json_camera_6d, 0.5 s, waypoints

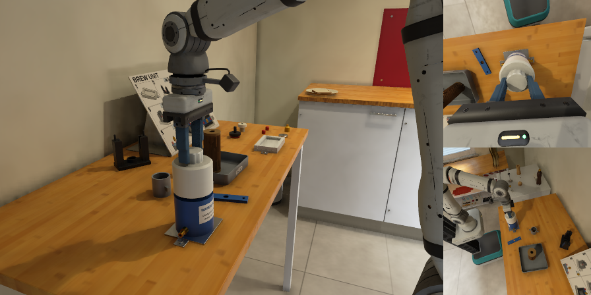R -61 10 637, 0 94 33, -41 30 -86, 42. Camera 395, 0 -94 -33
{"arm": {"position": [-0.061, 0.010, 0.637], "rotation": [0.910, 0.138, -0.391, -0.415, 0.304, -0.858], "gripper": 0.042}}

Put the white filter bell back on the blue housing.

{"arm": {"position": [-0.058, 0.013, 0.634], "rotation": [0.037, 0.332, -0.943, -0.999, 0.013, -0.035], "gripper": 0.033}}
